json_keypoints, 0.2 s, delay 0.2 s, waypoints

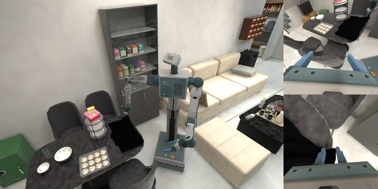R 44 -664 788, -12 -37 -92, -99 4 11, 32. L 665 27 1100, 1 -83 -56, -94 19 -29, 110. Camera 1448 114 2162, -79 -28 -55, -28 96 -8
{"right": {"points": [57.7, -619.6, 898.1, 69.7, -665.5, 784.8, 17.7, -663.5, 790.5]}, "left": {"points": [664.2, 126.1, 1167.2, 603.8, 39.3, 1080.8, 725.8, 14.6, 1118.2]}}

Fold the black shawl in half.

{"right": {"points": [77.5, -599.8, 922.2, 77.4, -655.0, 812.2, 23.4, -649.1, 823.2]}, "left": {"points": [664.2, 125.9, 1167.0, 603.9, 39.1, 1080.7, 725.9, 14.4, 1118.2]}}
